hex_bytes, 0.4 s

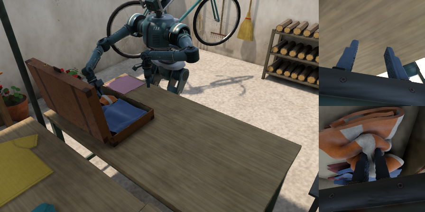R -427 967 1543, 44 82 -37, 65 0 76, 12. L -99 870 1553, 1 100 0, -13 0 99, 49. Base. Camera 1013, -1 56 83, 100 2 0

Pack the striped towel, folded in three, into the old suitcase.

82F7FD7FF80094F801F0C8008008008008008008ED800800800
